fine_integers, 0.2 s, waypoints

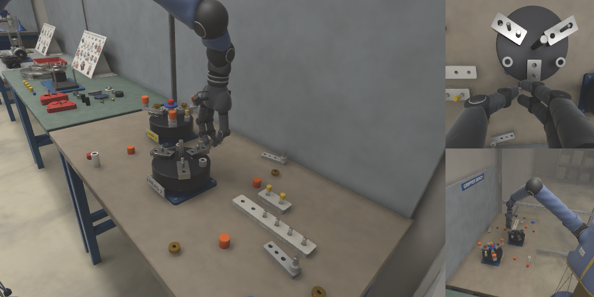R 591 -672 148, 0 6 -100, 48 87 5, 0, tips 0 -13 176, 15 11 179, -15 6 176. Base. Camera -124 -973 540, 82 30 -48, 37 -93 5
59055,-67157,14792,-7780,-30287,-867,0,0,-1313,17620,1517,1063,17871,-1517,617,17618,0,0,0

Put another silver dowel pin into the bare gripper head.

60635,-64465,14748,-9345,-29805,-1177,19,0,-1007,17498,1517,457,17651,-1517,607,17622,-6,4,2
